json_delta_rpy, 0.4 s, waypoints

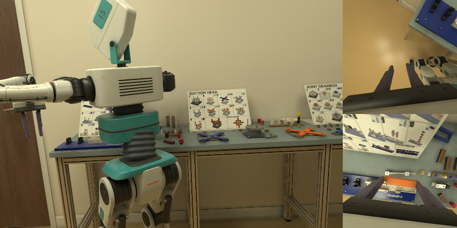R 414 -122 163, 0 0 -100, -61 -79 0, 111. L 287 386 159, 0 0 -100, 1 -100 0, 45. Base. Camera -1038 510 434, 80 -57 -18, -59 -81 -5

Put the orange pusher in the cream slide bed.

{"right": {"position": {"x": 1.7, "y": 142.7, "z": -69.2}, "rotation": {"roll": 0.3, "pitch": -0.1, "yaw": 1.0}, "grip": 0.79}, "left": {"position": {"x": 0.1, "y": 0.1, "z": 0.0}}, "base": {"forward": 0.2, "left": 0.0, "turn_left": 0.0}}
